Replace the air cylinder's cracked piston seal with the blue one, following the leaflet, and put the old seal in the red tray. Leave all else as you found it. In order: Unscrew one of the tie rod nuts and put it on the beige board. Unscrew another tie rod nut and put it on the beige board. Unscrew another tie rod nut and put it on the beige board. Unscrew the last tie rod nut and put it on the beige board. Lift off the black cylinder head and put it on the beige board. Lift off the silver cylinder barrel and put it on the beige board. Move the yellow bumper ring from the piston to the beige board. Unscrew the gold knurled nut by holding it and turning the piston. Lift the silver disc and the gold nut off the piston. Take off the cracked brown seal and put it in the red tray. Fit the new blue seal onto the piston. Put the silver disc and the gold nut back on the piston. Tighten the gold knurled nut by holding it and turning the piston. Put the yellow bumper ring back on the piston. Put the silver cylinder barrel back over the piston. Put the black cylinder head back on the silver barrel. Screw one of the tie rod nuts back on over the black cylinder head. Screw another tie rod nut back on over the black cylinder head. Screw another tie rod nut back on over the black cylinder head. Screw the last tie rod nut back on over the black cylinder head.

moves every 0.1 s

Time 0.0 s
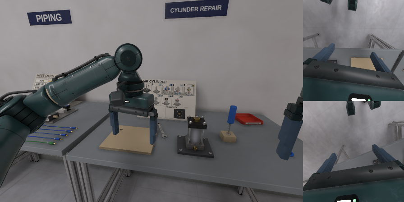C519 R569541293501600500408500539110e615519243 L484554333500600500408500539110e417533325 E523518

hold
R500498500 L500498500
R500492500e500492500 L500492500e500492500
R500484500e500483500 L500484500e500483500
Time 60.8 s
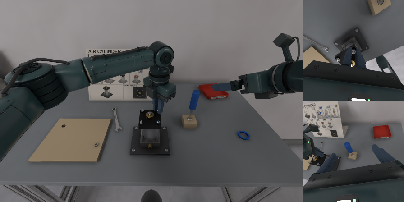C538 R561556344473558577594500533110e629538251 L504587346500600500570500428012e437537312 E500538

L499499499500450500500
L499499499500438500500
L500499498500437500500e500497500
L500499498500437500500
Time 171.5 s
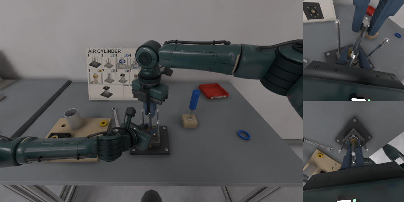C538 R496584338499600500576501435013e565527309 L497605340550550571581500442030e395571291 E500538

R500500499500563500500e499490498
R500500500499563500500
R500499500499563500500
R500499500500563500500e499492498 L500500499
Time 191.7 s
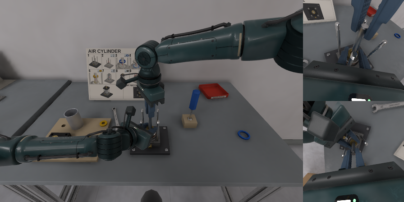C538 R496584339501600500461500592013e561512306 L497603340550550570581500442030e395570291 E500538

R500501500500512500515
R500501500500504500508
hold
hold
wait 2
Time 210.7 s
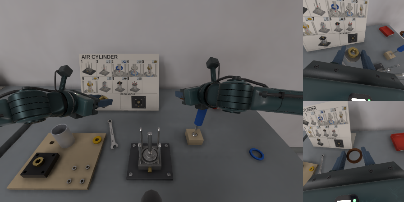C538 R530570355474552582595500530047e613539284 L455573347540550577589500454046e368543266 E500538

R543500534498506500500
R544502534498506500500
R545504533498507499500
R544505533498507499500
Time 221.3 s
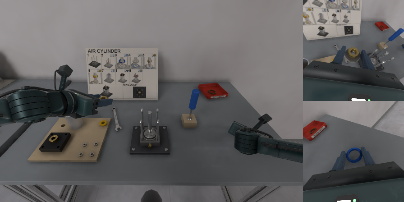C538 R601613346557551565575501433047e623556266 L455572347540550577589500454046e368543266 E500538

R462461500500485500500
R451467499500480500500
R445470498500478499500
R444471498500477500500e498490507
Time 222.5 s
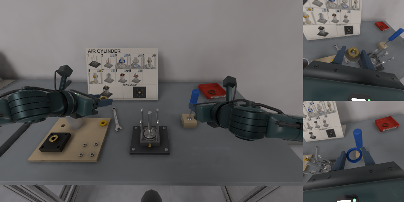C538 R537577344484551585598500519047e618547277 L455572347540550577589500454046e369543266 E500538

R447482497500479500500e484489522
R449487497500480501500e483490521
R451493495500480501500
R452497494500481500500
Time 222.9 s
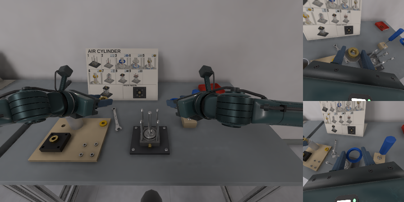C538 R516572343460551576589500547047e611543286 L455573347540550577589500454046e369543266 E500538

R452499493500482500500
R453500492500483500500
R463505494500486500500
R475511496500490501500
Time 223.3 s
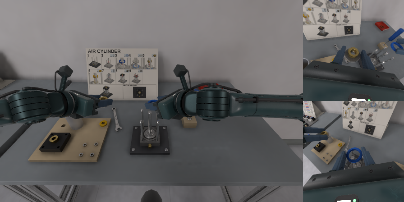C538 R497572340443551565575500566047e603543294 L455573347540550577589500454046e369543266 E500538

R488514498500494501500
R496512499
R500508500
hold
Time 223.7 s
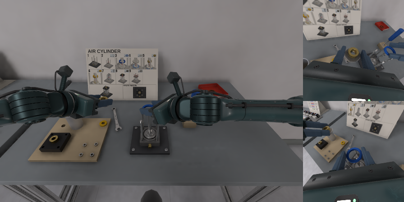C538 R494577340439550561571500570047e601546295 L455573347540550577589500454046e368543266 E500538

hold
hold
hold
R502504500
R504511499
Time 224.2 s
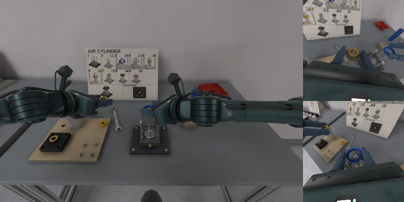C538 R495578340440551562572500570047e601547295 L455573347540550577589500454046e369543266 E500538

R504523499
R502533500
R501540501
R501541500
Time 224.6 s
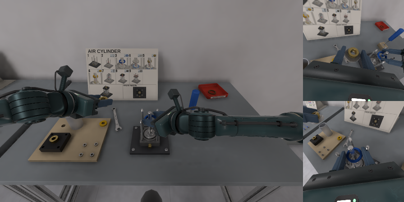C538 R495592340439551561571500570047e602555293 L455573347540550577589500454046e369543266 E500538

R500540500
R499536501
R499527500
R501517500
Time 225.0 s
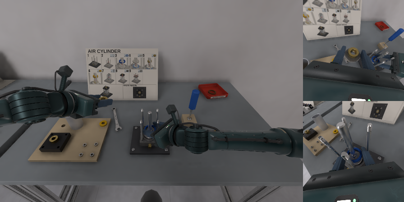C538 R495605340439550561571500570047e601564291 L455573347540550577589500454046e369543266 E500538

R502508500
R501503500
hold
hold
R500500500
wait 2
R498501500
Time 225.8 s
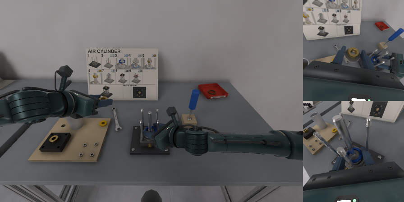C538 R496607340439551562571500570047e601566291 L455573347540550577589500454046e369543266 E500538

R497502499
R498504499
R500506499
R500506500
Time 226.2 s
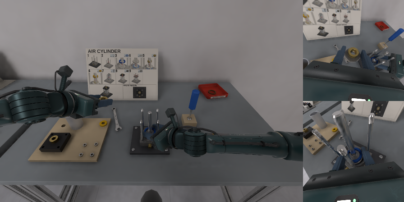C538 R495609340439551561571501570047e600567291 L455573347540550577589500454046e369543266 E500538

R500505500
R500503500
hold
hold
R500500500500500500500
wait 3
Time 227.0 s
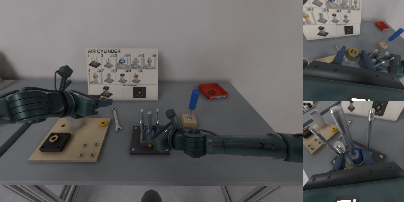C538 R495609340439550562571501570047e600568290 L455573347540550577589500454046e369543266 E500538

R500500500500500500514
R500500500500500500505
hold
hold
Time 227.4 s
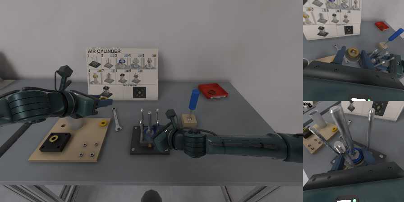C538 R495609340439550562571501570052e600568290 L455573347540550577589500454046e369543266 E500538

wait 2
R503500498
R510500491500500499500
R517498484
R521496480
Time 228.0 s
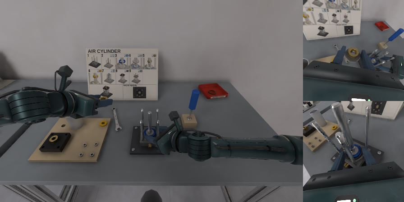C538 R499609337440551562571500570052e603567288 L455573347540550577589500454046e369543266 E500538

R523493480498503499503
R527490483496508497500
R532485489492514494490
R542477496486523490500
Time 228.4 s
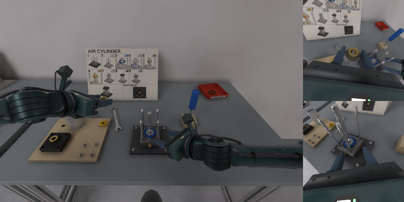C538 R510605330449557565579501562052e611562282 L455573347540550577589500454046e368543266 E500538

R548472500482529489489 L503500500
R549471501479531490500 L511500499500502500500
R547470501477532492495 L520500498500504500500
R544466502473534494500 L528501496500506500500
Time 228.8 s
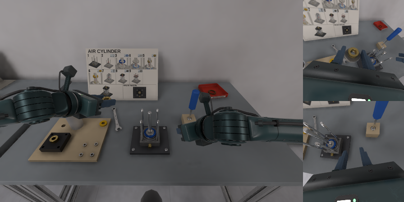C538 R529593329485579559597501523036e612550285 L459573346542550576587500451046e370544269 E500538

R535463503470534496495 L533501495500507500500
R522460505468534500500 L538500494500508500500
R510460507469531504500 L540499494500509500500
R500465508474525506500 L539500494500509500500
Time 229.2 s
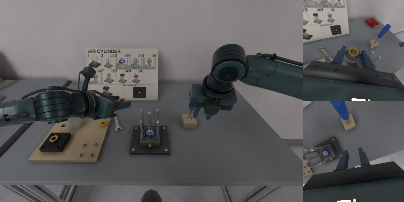C538 R540577331504598522597501476031e605539292 L474573344550550570581500442046e376545279 E500538

R496472508480519506497e482480513 L539500493500509500500
R496481505487512504500e489482507 L539501493500509500500
R498489503493507502500e494487503 L537501493500508500500
R499496501 L534502494500507500500
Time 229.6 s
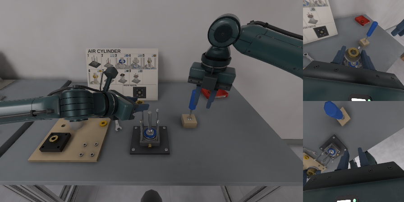C538 R538569334500600500590500457028e600533296 L491573341559550564573500432046e385546290 E500538

L526505496500505500500
L514509498500503500500
L505510499
hold
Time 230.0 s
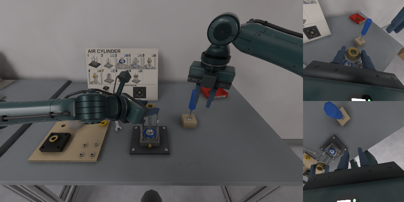C538 R538568334500600499590500457028e600532296 L498576340561551561570500429046e390548294 E500538

L500502500
hold
hold
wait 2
R500500500500522501500 L499503500
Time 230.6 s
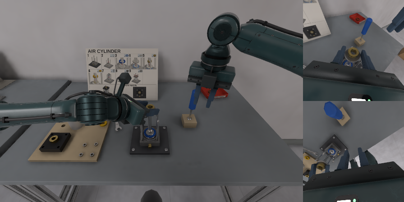C538 R538568334500600500589500455028e600532296 L498577340562550561570500429046e390548294 E500538

R501500499500544501500 L498507501
R501500499500554500500 L499510501
R501500499500554500500e500494499 L500511501
R500499500500554500500 L500513500
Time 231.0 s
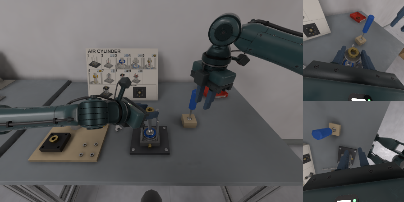C538 R538569334499600500533500406028e601532295 L497581340561551561570500429046e390551293 E500538

R500499500500555500500 L500516501
R500500500500555500500 L500525500
R500500500500554500500e500495499 L501534499
R500500500500555500500 L500540498
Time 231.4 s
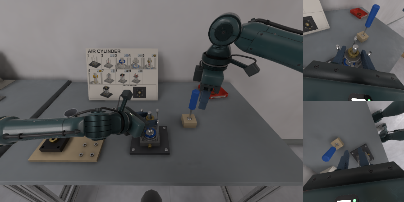C538 R538568334500600501457500410028e601530295 L498593340562551561570500429046e390557292 E500538

R500499500500555500500 L499539498
R500500500500555500500e500495499 L498531500
R499500500500554500500 L499521501
R500500500500555501500 L499515500
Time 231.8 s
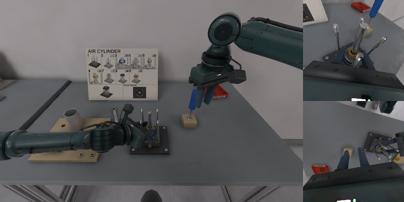C538 R538568334500600501406501466028e601528294 L497605340562550561570500429046e391565290 E500538

R500501500500554501500e501495498 L499510500
R501501499500555500500 L499506500
R500500499500555500500
R500500500500555500500
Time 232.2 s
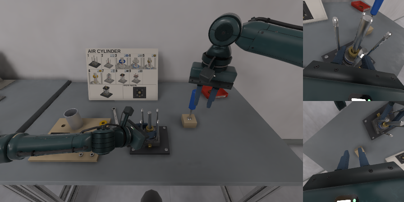C538 R539568334500600501410500543028e601526294 L497606341562550561570500429046e391567290 E500538

R500500500500555500500e499493499
R500500500500554500500 L500501500500500500500
R499500500500550500500
R500500500500532500500
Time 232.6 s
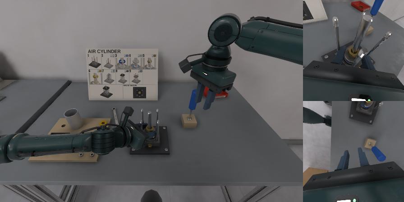C538 R539569334501600500462500592028e601524293 L497607341562550561570500429046e391567290 E500538

R500500500500513500500
hold
hold
R489500502 L500501500500500500515
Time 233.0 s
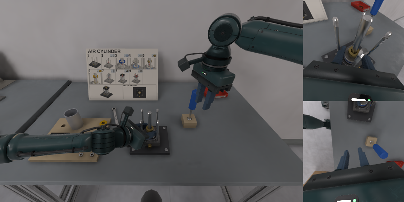C538 R539569334501600500466500594028e601524293 L497607341562550561570500429046e391567290 E500538

R476500503 L500501500500500500505
R461498505
R453496507e462491520 L500499500
R447496507e456491520 L500496500
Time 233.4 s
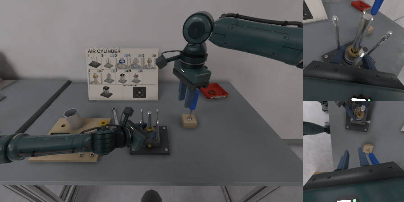C538 R522568336501600500466501594028e590522300 L497607340562550561570500429051e391567289 E500538

R446497506e454493518 L500494500
R446501506e452497516 L500492500
R451505506 L500493500500500500490
R464514505 L500495501
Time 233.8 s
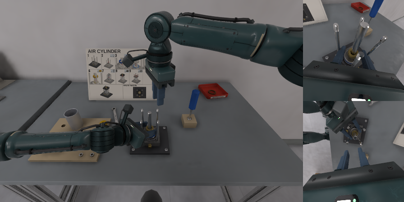C538 R501569339501600500466501594028e570521307 L497604340562550561570500429043e391565290 E500538

R478520504
R490520502
R496514500
R499508499 L500500500500495500500
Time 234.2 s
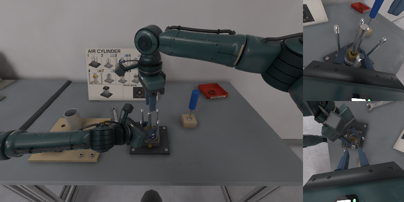C538 R497576339501600500466501594028e565524309 L497604341561550561570500429041e391565290 E500538

R500505499 L500500500500490500500
L500500500500488500500
L500500500500489500500
L499499500500493500500
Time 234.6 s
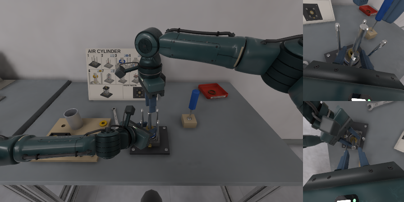C538 R497577339501600500466500594028e565525309 L497604341551550570581500441041e394570291 E500538

hold
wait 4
L501501501
hold
hold
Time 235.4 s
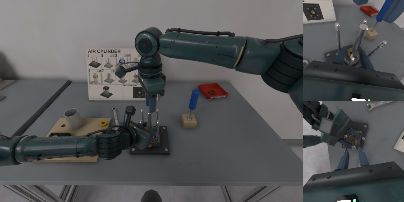C538 R497576339501600500466500594028e565525309 L497604341551550570581500442041e395571291 E500538

hold
R500505501500500500503
R500511501
R499515501500500500497
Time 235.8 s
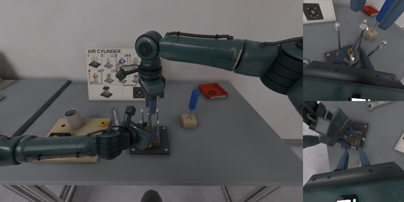C538 R497579339501600500466500594031e565526309 L497604341551550570581500442041e395571291 E500538

R498514500
R498512499
R499509500
R500506500
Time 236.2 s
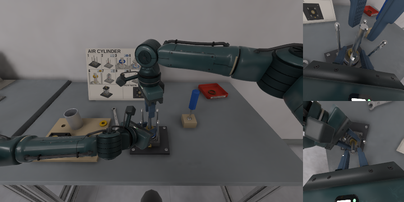C538 R496584339501600500466500594025e565529310 L497604341551550570581500442041e395571291 E500538

R500504500
hold
hold
R500500500500500500475 L500500500500500500460
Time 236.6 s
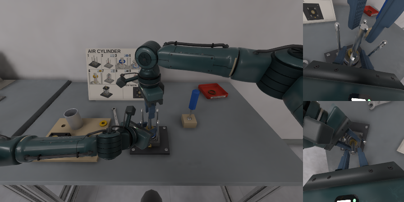C538 R496585339501600500466500594025e565529310 L497604341551550570581500442041e395571291 E500538

L500500500500500500460
L500500500500500500461
hold
hold
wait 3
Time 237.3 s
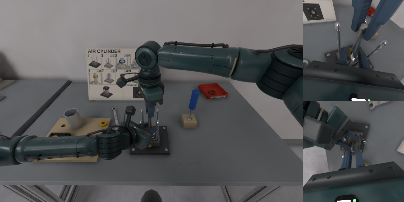C538 R496585339501600500466500594013e565529310 L497604341550550570581500442030e395571291 E500538

R500500500500475500500e500500500 L500500500
R499500500500450500500
R499500499500438500500e501503500
R500500499500437500500
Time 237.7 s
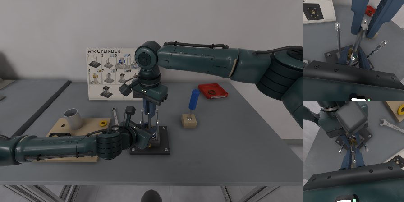C538 R496584339501600501415500552013e565530310 L497604341551550570581500442030e395570291 E500538

R500499499499437500500
R500499500499438500500e499504501
R500500500499437500500 L499500500
R500500500500438500500
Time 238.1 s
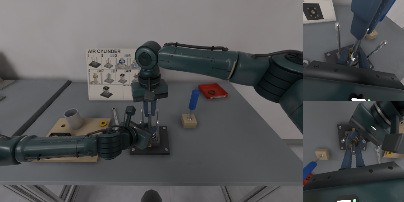C538 R495585339500600501406500466013e565532310 L497604341550550570581500441029e395570291 E500538

R500500499500438500500e501503500 L499501500
R500499499500437500500
R500500500500437500500
R500500500500437500500e500501500
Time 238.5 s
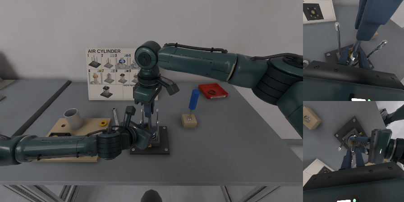C538 R495584339499600500468500405013e565534310 L497604341551550570581500441029e395570291 E500538

R501500500500438500500 L499501501
R501500501500438500500
R501500501500437500500
R501499501500438500500e500500500
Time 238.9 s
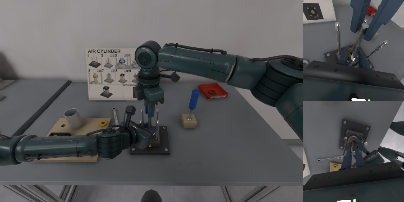C538 R495584339499600499554500416013e565535310 L497604341551550570581500441029e395570291 E500538

R501499501501437500500
R501499501501436500500
R500500500500437500500e500502500
R500500501500437500500
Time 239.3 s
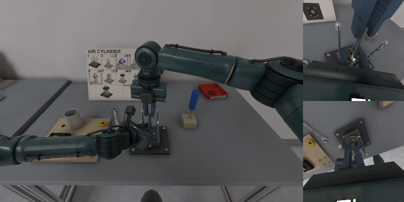C538 R496585339500600499599500490013e565536310 L497604341551550570581500441029e395571291 E500538

R500500501500438500500
R500500500500439500500e500501500
R500500500501448500500
R500499500500459500500
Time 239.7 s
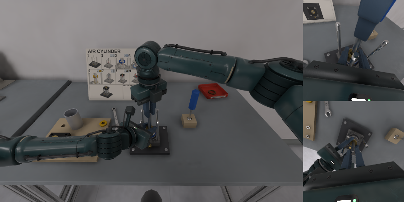C538 R496585339501600500576500564013e565536310 L497604341551550570581500442029e395571291 E500538

R500499500500475500500
R499499500500488500500
hold
hold
